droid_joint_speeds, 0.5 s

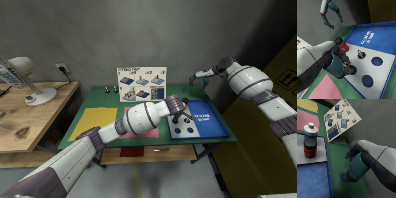R joints 66 51 -38 72 88 -72 -47, 794 -437 159, 0 1 -100, 61 79 0, 61, tips 21 17 153, 30 99 155, 6 99 155. L joints 59 11 -67 110 21 -86 44, 549 -220 99, -1 0 -100, -84 54 1, 11, tips 21 -41 152, 33 -72 155, 9 -73 154. Torso joints 524. Base. Head -3 46. Camera 163 -3 680, 70 -3 -72, -5 -100 0

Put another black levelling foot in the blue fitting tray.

[0.00, 0.00, 0.00, 0.00, 0.00, 0.00, 0.00, 0.49, 0.000, 0.000, 0.000, 0.000, 0.000, 0.000, 0.000, 0.000, 0.000, -0.02, 0.00, -0.01, -0.01, -0.02, 0.02, 0.00, 1.00, 0.000, 0.000, 0.000, 0.000, 0.000, 0.000, 0.000, 0.000, 0.000, 0.000, 0.000, 0.000, 0.000, 0.00, 0.00]
